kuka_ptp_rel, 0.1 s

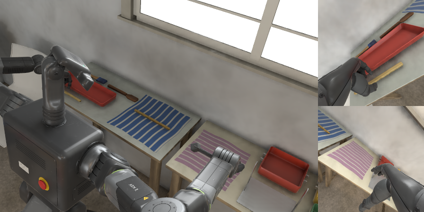R joints 51 129 -48 123 112 -38 3, 338 -479 940, 0 0 -100, 100 0 0, 96, tips 15 -12 123, 21 106 124, 4 106 125, -13 107 122, -28 104 102. L joints 48 100 -52 115 74 -40 28, 434 460 817, 2 0 -100, -100 0 -2, 15, tips 15 -26 124, 15 -68 125, 7 -43 74, -10 -40 66, -21 -39 60. Torso joints 180. Base. Camera -319 -608 1757, 65 41 -64, 58 -81 7

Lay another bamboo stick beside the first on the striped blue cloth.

L: PTP_REL {A1 -0.33, A2 -0.19, A3 -0.46, A4 -0.06, A5 -0.82, A6 0.62, A7 0.52}
L: GRIP(14.4)
